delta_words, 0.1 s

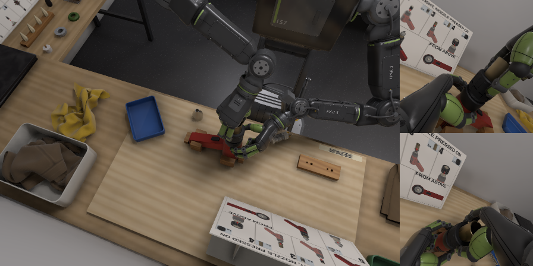R 73 752 362, -1 100 0, -68 0 -73, 47, tips 15 14 124, 25 77 125, 6 75 125, -10 42 56, -22 42 51. L 82 832 362, -94 34 9, 9 0 100, 52, tips 16 -15 124, 24 -82 125, 6 -84 125, -10 -43 56, -22 -42 51. Camera 962, -4 91 42, 100 4 0

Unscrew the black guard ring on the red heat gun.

R left 1 down 1 away 1 ccw 24 tipright 1 close 15t501535491i497481496m500483494r500500501l500500500 L right 0 close 15t501479496i499510499m501510498r500501500l501501500
